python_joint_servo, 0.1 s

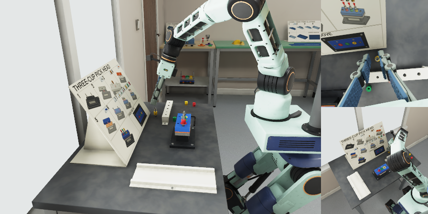R joints -50 39 -83 119 66 56 110, 509 -85 937, 34 4 -94, 8 -100 -1, 22. Torso joints 280. Camera 389 923 1314, 9 -92 -38, -100 -8 -2
arm.servo_j([-0.873, 0.689, -1.457, 2.070, 1.145, 0.984, 1.926])
arm.gripper.move(0.022)
torso.move(0.280)

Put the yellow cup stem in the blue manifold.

arm.servo_j([-0.873, 0.693, -1.457, 2.070, 1.148, 0.977, 1.927])
